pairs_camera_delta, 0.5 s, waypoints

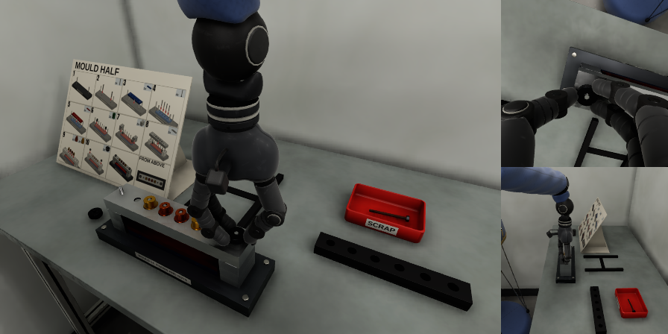R -19 95 429, 1 84 54, -97 -14 22, 16, tips 0 -20 176, 15 19 177, -15 19 178. Base. Camera 435, -1 -84 -54

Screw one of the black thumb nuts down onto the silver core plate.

position x=-1 y=+0 z=-2 rotation rx=+0.3 ry=+46.7 rz=+30.0 grip=-15 thumb thumb_x=+0 thumb_y=+13 thumb_z=-5 index index_x=+0 index_y=-9 index_z=-3 middle middle_x=+0 middle_y=-10 middle_z=-3 | base forward=+0 left=+0 turn_left=+0.0
